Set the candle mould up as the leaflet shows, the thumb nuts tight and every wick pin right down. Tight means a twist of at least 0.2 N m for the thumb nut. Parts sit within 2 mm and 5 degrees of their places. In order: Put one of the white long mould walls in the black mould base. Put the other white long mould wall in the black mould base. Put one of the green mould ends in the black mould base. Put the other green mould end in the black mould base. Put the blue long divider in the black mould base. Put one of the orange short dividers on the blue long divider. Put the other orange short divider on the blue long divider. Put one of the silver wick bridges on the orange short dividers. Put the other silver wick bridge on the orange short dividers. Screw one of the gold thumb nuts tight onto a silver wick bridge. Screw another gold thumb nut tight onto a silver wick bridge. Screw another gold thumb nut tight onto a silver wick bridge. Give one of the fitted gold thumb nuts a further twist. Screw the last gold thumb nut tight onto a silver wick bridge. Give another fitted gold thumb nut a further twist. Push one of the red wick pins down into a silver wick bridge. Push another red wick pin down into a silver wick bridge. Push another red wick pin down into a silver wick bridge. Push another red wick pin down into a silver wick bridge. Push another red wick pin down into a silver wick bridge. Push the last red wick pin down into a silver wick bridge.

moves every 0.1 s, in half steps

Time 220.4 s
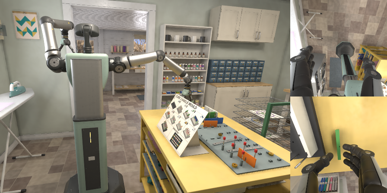C516 R599622639500600500402500482024t500478644i523520646m500520646r477520646e530513619 L307517690500600501597500524126t500576645i523426647m500426647r477426647e306456614

hold
hold
R499516498
R499538496503502501500
R497558497
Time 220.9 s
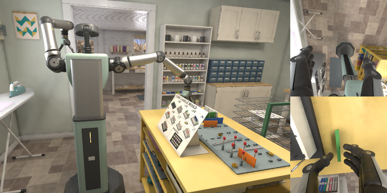C516 R599627639499600500402499482025t500478645i523521646m500521647r477521646e530516620 L307517690500600501597500524126t500576645i523426647m500426647r477426647e306456614

R499564496
R497556499
R499540498
R499528496
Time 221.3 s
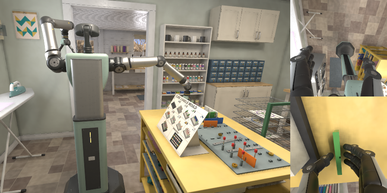C516 R599639639499600500401499483025t500478645i523521646m500521647r477521646e532525622 L307517690500600501597500524126t500576645i523426647m500426647r477426647e306456614

R497520497
R497510497
hold
R499498498
hold
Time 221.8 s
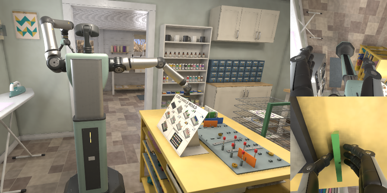C516 R599642639499600500401499483025t500478645i523521646m500521647r477521646e532527622 L307517690500600501597500524126t500576645i523426647m500426647r477426647e306456614

Rt500502500i500499500m500498500r500499500
Rt500505500i500496500m500495500r500496500
Rt500505500
Rt500505500i500496500m500495500r500496500
Rt500505500i500496500m500495500r500496500
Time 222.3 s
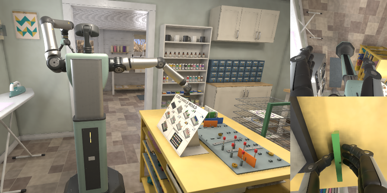C516 R599642639499600500401499483016t500482645i523517646m500516647r477517646e532527622 L307517690500600501597500524126t500576645i523426647m500426647r477426647e306456614

Rt500505500i500496500m500495500r500496500
Rt500505500i500496500m500495500r500496500
Rt500505500i500496500m500495500r500496500
Rt500500499i500496500m500499499r500496500
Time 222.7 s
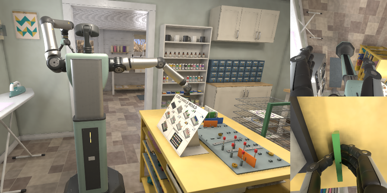C516 R599642639499600500401499483009t500486646i523513646m500512647r477513646e532527622 L307517690500600501597500524126t500576645i523426647m500426647r477426647e306456614

Rt500500499i500495500m500500499r500495500
Rt500506497i500499499m500496498r500499499
Rt500511496i500498498m500494498r500498498
Rt500515495i500497498m500493498r500497498
Rt500513495
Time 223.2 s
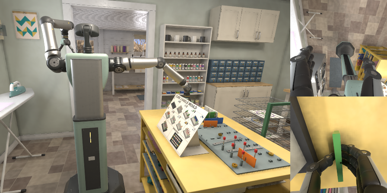C516 R599642639499600500401499483007t500487645i523512646m500512647r477512646e532527622 L307517690500600501597500524126t500576645i523426647m500426647r477426647e306456614

R497494499t500511496
R497482499i500495498m500492497r500495498
R499464496
R498446494
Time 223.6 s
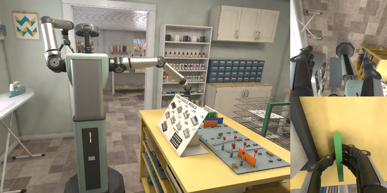C516 R599639639499600501402499483007t500487645i523513646m500512647r477513646e532524621 L307517690500600501597500524126t500576645i523426647m500426647r477426647e306456614

R499430496
R497418497
R497418497e493456488
R499434498
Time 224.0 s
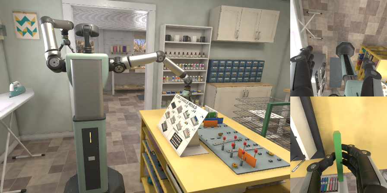C516 R599623638499600500402500483007t500487645i523512646m500512647r477512646e530513618 L307517690500600501597500524126t500576645i523426647m500426647r477426647e306456614

R500454500
R499478498
hold
hold
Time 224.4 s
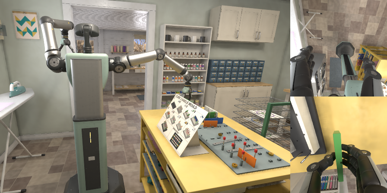C516 R599617639499600501402499483007t500487645i523512646m500512647r477512646e529510617 L307517690500600501597500524126t500576645i523426647m500426647r477426647e306456614

hold
hold
B497493500
B491482499
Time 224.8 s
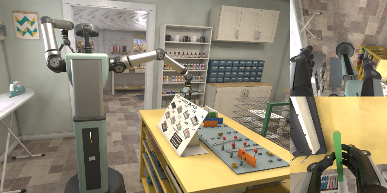C516 R600616638500600500402500483007t500487645i523512646m500512647r477512646e530510617 L307517690501600501597499524126t500576645i523426647m500426647r477426647e307456614

B484470499
B478459499
B474451498
B472448498
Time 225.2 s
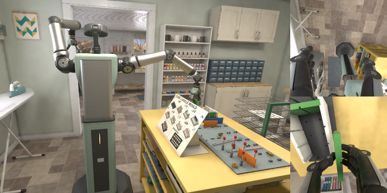C516 R622617632499600501401499483007t500487645i523512646m500512647r477512646e548510612 L330517685500600501597500523126t500576645i523426647m500426647r477426647e325456610

B473449498
B476452498
R491490499500500500500 B480460498
R489490500 B484470499
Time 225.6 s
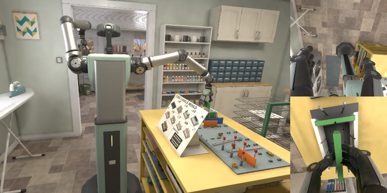C516 R644617626498600501401498484007t500487645i523512646m500512647r477512646e571510606 L352517681500600501597500523126t500576645i523426647m500426647r477426647e347456605

B490482499
hold
hold
R494494500
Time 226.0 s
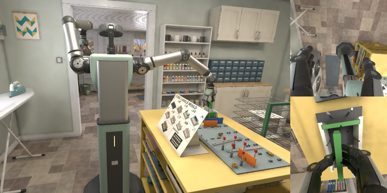C516 R646616625499600501401499484007t500487645i523512646m500512647r477512646e576509604 L354517680500600501597499523126t500576645i523426647m500426647r477426647e352456604

Rt500510496m500491496
hold
hold
hold
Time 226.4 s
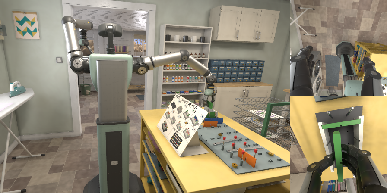C516 R647617625498600501401499484007t500487645i523512646m500512646r477512646e576510605 L355517680500600501597500523126t500576645i523426647m500426647r477426647e353456604

hold
hold
hold
R494496506502482499500
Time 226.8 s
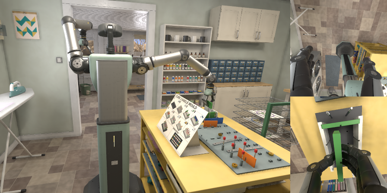C516 R646617625499600501402499483007t500487645i523512646m500512646r477512646e576510604 L354517680500600501597499523126t500576645i523426647m500426647r477426647e352456604

R492496514502462499500
R487494522504442499500
R481492528506426500500
R476488534508416497500
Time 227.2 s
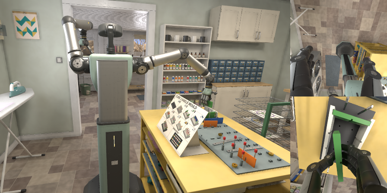C516 R643616631498600504421501439007t500487645i523512646m500512646r477512646e575506606 L355517680500600501597500523126t500576645i523426647m500426647r477426647e352456604

R475488537509412497500
R475488537509410495500
R477490536506412494500
R480492533506420494500
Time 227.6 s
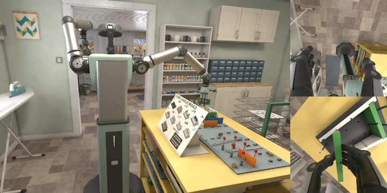C516 R638614640499600508475507403007t500487645i523512646m500512646r477512646e572501611 L354517680500600501597500523126t500576645i523426647m500426647r477426647e352456604

R483494530507428495500
R485500523507438495500
R485510518505450496500
R490522512503468497500
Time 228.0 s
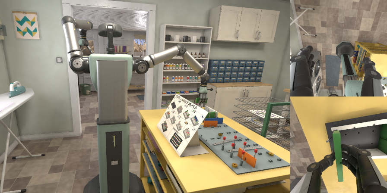C516 R635616645498599511518511402007t500487645i523512646m500512646r477512646e571499615 L354517680500600501597500523126t500576645i523426647m500426647r477426647e352456604

R493528505501482497500
R498516501
R499504498
hold
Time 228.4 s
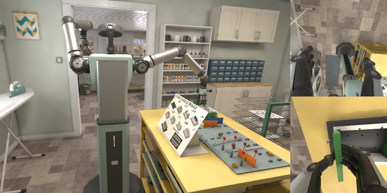C516 R635619646498599511523512403007t500487645i523512646m500512646r477512646e572502616 L355517680500600501597500523126t500576645i523426647m500426647r477426647e352456604

hold
hold
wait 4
R499496496
hold
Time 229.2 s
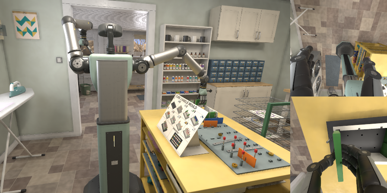C516 R635619645498599511523512403007t500487645i523512646m500512646r477512646e572502616 L354517680500600501597500523126t500576645i523426647m500426647r477426647e352456604

R499498496
hold
hold
R499506498501500497500
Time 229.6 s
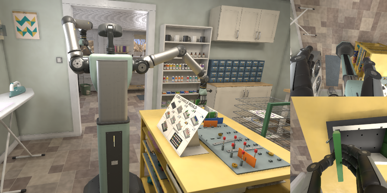C516 R635620645498599511523512403007t500487645i523512646m500512646r477512646e572502616 L354517680500600501597500523126t500576645i523426647m500426647r477426647e352456604

R500514500503502497500
R500514500
R499506498
hold
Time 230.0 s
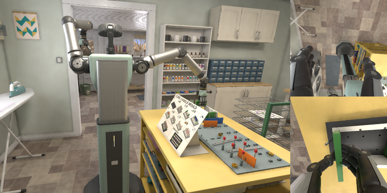C516 R636622646499599513522512403007t500487645i523512646m500512646r477512646e573504616 L354517680500600501597500523126t500576645i523426647m500426647r477426647e352456604

hold
R497498497
R495498498
R497498497499500503500
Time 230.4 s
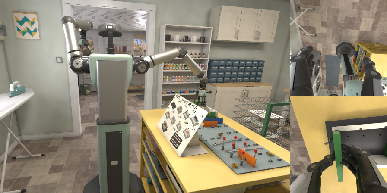C516 R635623646499599512522512403007t500487645i523512646m500512646r477512646e573504616 L354517680500600501597500523126t500576645i523426647m500426647r477426647e352456604

R499498498499500504500
R501500496
hold
R501496496497500499500
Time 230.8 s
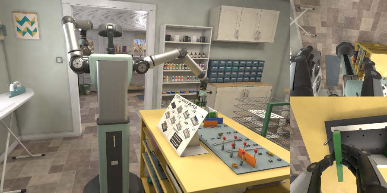C516 R635623645497599512522512403007t500487645i523512646m500512646r477512646e573505616 L355517680500600501597500523126t500576645i523426647m500426647r477426647e352456604

R499496498496500499500
R498498501490500497500
R497502503483500495500
R498504505482500496500t500509496m500490496
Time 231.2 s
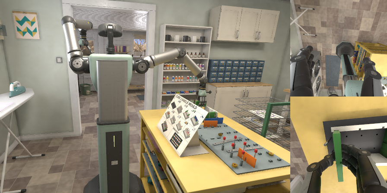C516 R635623646499600503522503403007t500487645i523512646m500512646r477512646e572505620 L354517680500600501597500523126t500576645i523426647m500426647r477426647e352456604

R497504503483500495500
R497502499490500497500
hold
hold
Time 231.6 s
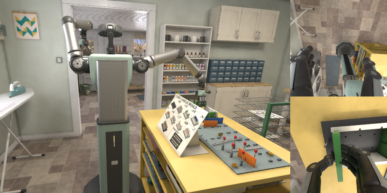C516 R635624646501600497522497403007t500487645i523512646m500511646r477512646e571506624 L354517680500600501597500523126t500576645i523426647m500426647r477426647e352456604

hold
R497512497
R497528497
R499538496
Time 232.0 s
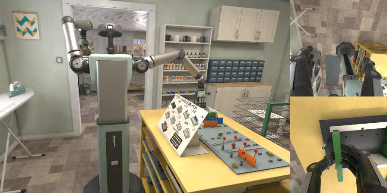C516 R635628646501600497522497403007t500487645i523512646m500511646r477512646e572508624 L354517680500600501597500523126t500576645i523426647m500426647r477426647e352456604

R499536498502498499500
R497534497
R499524496
R499516496
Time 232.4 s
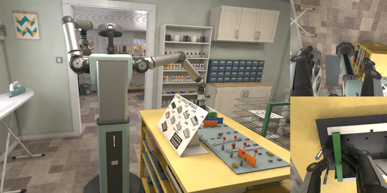C516 R635635646501600498523497403007t500486645i523512646m500511646r477512646e574514624 L355517680500600501597500523126t500576645i523426647m500426647r477426647e352456604

R497510497
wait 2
R499500496t500507497i500497499m500493497r500497499
Rt500503499i500499500m500498499r500499500
Rt500499500i500501500m500501500r500501500
hold
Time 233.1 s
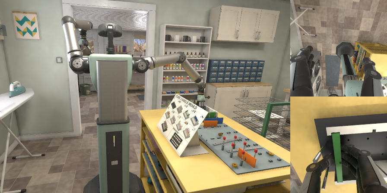C516 R635636646501600498523497403009t500486645i523512646m500512646r477512646e574515624 L354517680500600501597500523126t500576645i523426647m500426647r477426647e352456604

Rt500499500i500501500m500501500r500501500
Rt500499500i500502500m500501500r500502500
Rt500497500i500503500m500503500r500503500
Rt500493499i500506500m500506500r500506500
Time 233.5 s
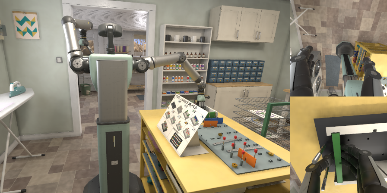C516 R635637646501600497523497403012t500484645i523514646m500513646r477514646e574516624 L354517680500600501597500523126t500576645i523426647m500426647r477426647e352456604

hold
Rt500496499
Rt500499500m500502500
hold
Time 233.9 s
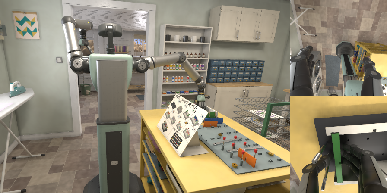C516 R635637646501600497523497403023t500479644i523519646m500519646r477519646e574516624 L354517680500600501597500523126t500576645i523426647m500426647r477426647e352456604

R497494499
R497474499
R499452498
R499436496500502500500
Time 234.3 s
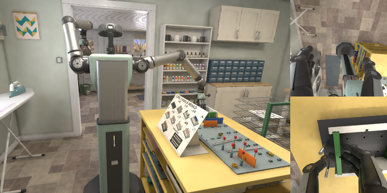C516 R635630646501600497523497403022t500479645i523519646m500519646r477519646e573511624 L354517680500600501597500523126t500576645i523426647m500426647r477426647e352456604

R499430496500504500500
R500426489502514499500
R503430478502528499500
R503444463500546500500
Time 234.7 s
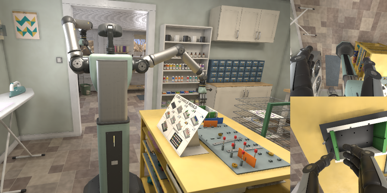C516 R636616643501600498507498400022t500479645i523519646m500519646r477519646e570500622 L354517680500600501597500523126t500576645i523426647m500426647r477426647e352456604

R505462449500564500500
R508478442502576499500e509492448
R509490437502584499500
R510496435502586499500
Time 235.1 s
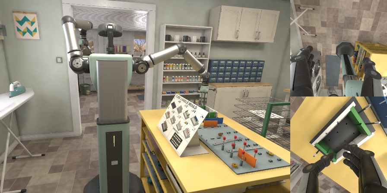C516 R638612631500600498451499413022t500479645i523519646m500519646r477519646e571497611 L354517680500600501597500523126t500576645i523426647m500426647r477426647e352456604

R510498435501586497500
R508498435501586497500
R506498436501586497500
R508496433501588497500
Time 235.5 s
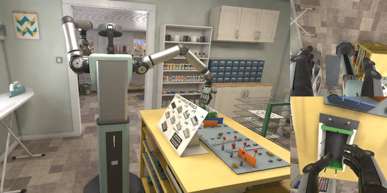C516 R640612617501600499408500460022t500479645i523519646m500519646r477519646e572498600 L354517680500600501597500523126t500576645i523426647m500426647r477426647e352456604

R510498433500588500500
R510498433500588500500
R511498436501586497500
R510496435501588497500
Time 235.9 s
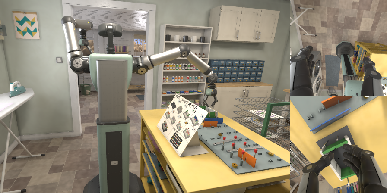C516 R642612603501600499403501525022t500479645i523519646m500519646r477519646e573501590 L354517680500600501597500523126t500576645i523426647m500426647r477426647e352456604

R508498435502586499500
R508498435500586500500
R508498435499586498500
R508498440499578498500
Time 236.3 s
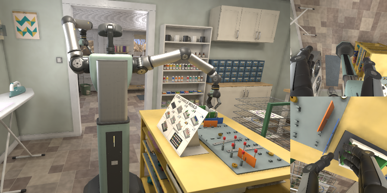C516 R644612590500600499438501578022t500479645i523519646m500519646r477519646e573506582 L354517680500600501597500523126t500576645i523426647m500426647r477426647e352456604

R507502444502572499500
R506516453502562499500
R505528462500550500500
R504534475499532498500
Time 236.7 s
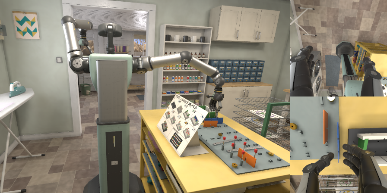C516 R646616580500600499476501597022t500479645i523519646m500519646r477519646e574513577 L354517680500600501597500523126t500576645i523426647m500426647r477426647e352456604

R500530489499514498500
R499518496
R497504499
hold
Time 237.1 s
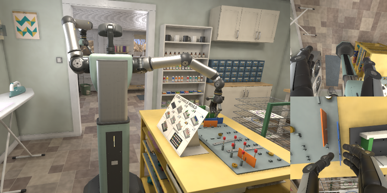C516 R646620580500600499479501598022t500479645i523519646m500519646r477519646e574516576 L354517680500600501597500523126t500576645i523426647m500426647r477426647e352456604

hold
hold
hold
R496522499503500501500
R494544500
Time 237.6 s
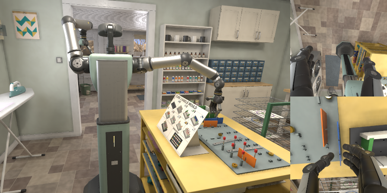C516 R646622580500600499479500598022t500479645i523519646m500519646r477519646e575518576 L354517680500600501597500523126t500576645i523426647m500426647r477426647e352456604

R494558502503500501500
R497556499
R497544499502500499500
R497528499
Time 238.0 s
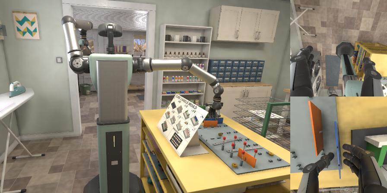C516 R645634581499600501479499598022t500479645i523519646m500519646r477519646e576526577 L355517680500600501597500523126t500576645i523426647m500426647r477426647e352456604

R497512497
hold
hold
hold
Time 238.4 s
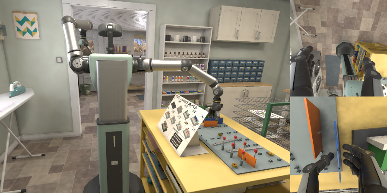C516 R645636580499600501479499598022t500479645i523519646m500519646r477519646e576527577 L354517680500600501597500523126t500576645i523426647m500426647r477426647e352456604

Rt500501500i500499500m500499500
Rt500504500i500496500m500496500r500496500
hold
Rt500504500i500496500m500496500
Rt500504500i500496500m500496500r500496500
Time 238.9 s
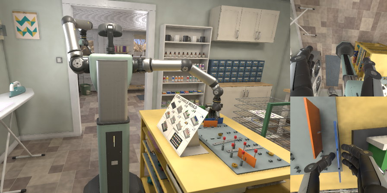C516 R645636580499600501479499598015t500483645i523515646m500515646r477515646e576527577 L354517680500600501597500523126t500576645i523426647m500426647r477426647e352456604

Rt500504500i500496500m500496500r500496500
Rt500504500i500496500m500496500
Rt500504500i500496500m500495500r500496500
Rt500504500i500496500r500496500
